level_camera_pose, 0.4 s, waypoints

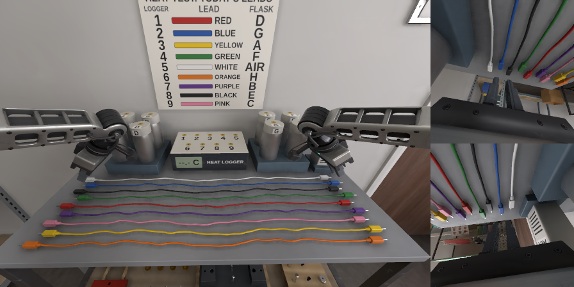R 374 330 386, 61 79 6, -14 3 99, 16. L -391 335 369, -62 78 -2, 1 -1 -100, 16. Base. Head -3 31. Camera 1196, 0 52 85, 100 0 0
R593583346561579506486503599016 L402584342438578498501499400016 B500500500 E500500

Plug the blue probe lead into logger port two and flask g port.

R596587347564577504494500600016 L402587344436577500501500400016 E501500
